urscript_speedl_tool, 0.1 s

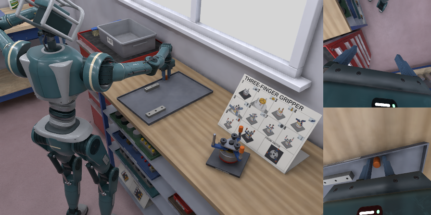R 21 1001 1672, 0 100 0, 79 0 62, 30. L -632 726 1588, 0 100 0, -99 0 -11, 110. Base. Camera 1023, -1 60 80, 100 1 0

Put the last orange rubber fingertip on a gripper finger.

speedl(in_tool([0.000, 0.000, 0.000, 0.00, 0.00, 0.00]), a=5) # right
rq_move(222) # right
speedl(in_tool([0.000, 0.000, 0.000, 0.00, 0.00, 0.00]), a=5) # left
rq_move(0) # left
set_base([0.000, 0.000, 0.00])
